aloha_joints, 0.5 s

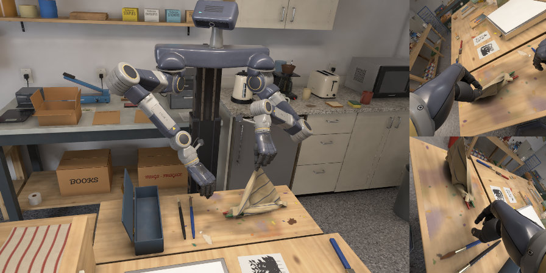R joints 38 101 -135 107 32 -15 72, 447 -117 78, 0 0 -100, 72 70 0, 3, tips 15 34 124, 16 60 125, 7 44 74, -10 40 66, -21 39 60. L joints 41 49 -79 122 25 -97 65, 435 91 179, 0 -14 -99, -100 -7 1, 0, tips 12 -41 124, 17 -51 126, 6 -45 63, -10 -43 56, -22 -42 51. Torso joints 665. Base. Camera 1336 -343 777, -87 21 -44, 21 98 5
[0.724, 0.864, -1.374, 2.130, 0.438, -1.693, 1.130, 0.00, 0.012, -0.041, 0.124, 0.017, -0.051, 0.126, 0.006, -0.045, 0.063, -0.010, -0.043, 0.056, -0.022, -0.042, 0.051, 0.670, 1.766, -2.362, 1.863, 0.561, -0.254, 1.253, 0.03, 0.015, 0.034, 0.124, 0.016, 0.060, 0.125, 0.007, 0.044, 0.074, -0.010, 0.040, 0.066, -0.021, 0.039, 0.060, 0.665, 0.000, 0.000, 0.000]

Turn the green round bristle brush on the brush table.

[1.037, 0.719, -1.766, 2.244, 0.226, -1.571, 1.146, 0.00, 0.017, -0.054, 0.120, 0.018, -0.038, 0.121, 0.006, -0.045, 0.063, -0.011, -0.043, 0.055, -0.021, -0.041, 0.051, 0.668, 1.769, -2.363, 1.863, 0.564, -0.252, 1.254, 0.04, 0.015, 0.034, 0.124, 0.015, 0.060, 0.125, 0.007, 0.044, 0.074, -0.010, 0.040, 0.066, -0.021, 0.039, 0.060, 0.665, 0.000, 0.000, 0.000]
